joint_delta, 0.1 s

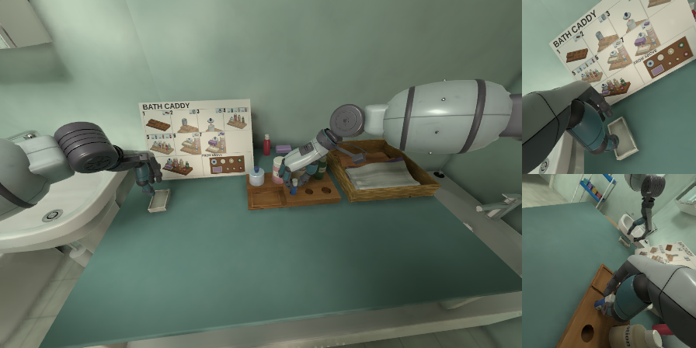R joints -43 124 62 109 119 -42 -57, 683 -169 85, 16 -1 -99, 0 100 -1, 10, tips 21 40 153, 30 73 154, 5 69 155. L joints 108 67 -81 118 52 -68 61, 721 309 86, -1 0 -100, -100 -7 1, 41, tips 22 -27 153, 30 -88 155, 5 -89 154. Torso joints 371. Base. Head -6 41. Camera 239 -8 528, 75 -7 -66, -10 -100 0

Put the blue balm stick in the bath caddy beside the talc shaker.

R496502498499498505499490t500514496i500492497m501494498 L500500500500500500500501t500500500i500500500m500501500 B500500500
